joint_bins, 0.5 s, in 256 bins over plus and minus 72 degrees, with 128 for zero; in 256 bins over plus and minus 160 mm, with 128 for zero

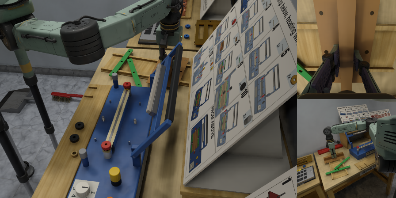R joints 39 102 -90 103 102 -87 -16, 712 117 42, 0 0 -100, 98 -17 0, 26. Torso joints 603. Base. Camera 793 -822 660, -13 76 -64, 99 14 -4

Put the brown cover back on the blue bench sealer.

128 133 134 125 134 123 126 43 127 128 128 128
